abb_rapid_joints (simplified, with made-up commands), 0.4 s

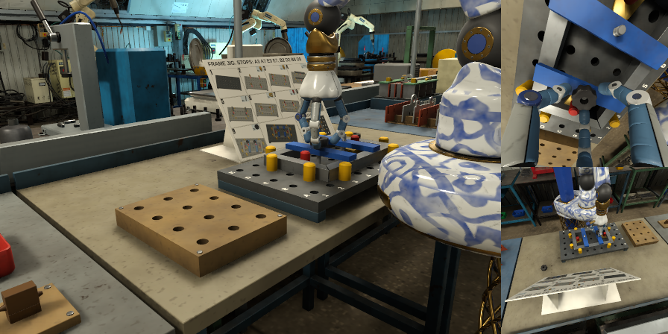R joints 60 16 19 134 -11 31 -163, 292 -217 99, -1 0 -100, -64 77 0, 48, tips 0 -31 147, 28 16 147, -28 16 147. Torso joints 594. Base. Camera 432 638 298, 2 -96 -29, -100 -1 -2
MoveAbsJ [60.2,15.9,19.1,134.3,-10.7,31.4,-162.7], v10, fine, tool0;
g_MoveTo 48.0;
Set_thumb [0.0,-31.0,146.9];
Set_index [28.0,16.2,146.6];
Set_middle [-28.2,16.5,146.5];
Set_torso [594.0];
Set_base [0.0,0.0,0.0];

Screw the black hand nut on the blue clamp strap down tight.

g_MoveTo 34.5;
Set_thumb [0.0,-24.9,146.5];
Set_index [21.5,12.8,146.6];
Set_middle [-22.1,13.0,146.5];
Set_base [0.0,0.1,0.0];
